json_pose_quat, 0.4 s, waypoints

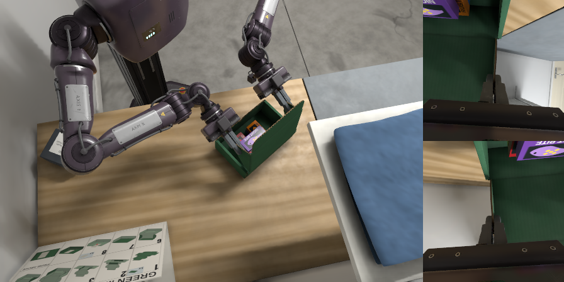R 547 -70 174, 93 -6 -36, 6 100 0, 2. L 561 146 173, 93 -9 -36, 10 100 1, 2. Base. Camera 681 -332 1054, -23 24 -94, 71 71 1
{"right": {"position": [0.547, -0.070, 0.174], "rotation": [0.564, 0.023, 0.825, -0.018], "gripper": 0.002}, "left": {"position": [0.561, 0.146, 0.173], "rotation": [0.564, 0.042, 0.825, -0.025], "gripper": 0.002}, "base": [0.000, 0.000, 0.000]}

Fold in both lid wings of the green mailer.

{"right": {"position": [0.547, -0.065, 0.173], "rotation": [0.562, 0.069, 0.823, -0.044], "gripper": 0.000}, "left": {"position": [0.562, 0.139, 0.174], "rotation": [0.565, -0.007, 0.825, -0.003], "gripper": 0.001}}
